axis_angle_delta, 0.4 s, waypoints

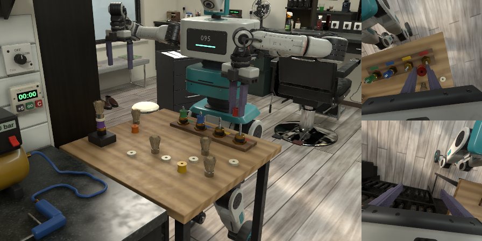R 256 -421 180, 0 0 -100, 0 100 0, 128. L 363 281 126, 0 -1 -100, 21 98 -1, 30. Base. Camera 1379 803 542, -74 -56 -37, -61 80 0

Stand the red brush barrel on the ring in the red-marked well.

right position: 0.0 0.0 0.0; rotation: -0.89 0.46 0.06 0.1
left position: 0.5 2.2 -1.8; rotation: 0.35 -0.02 0.94 2.5; gripper: 0.0
base: 0.0 0.0 0.0
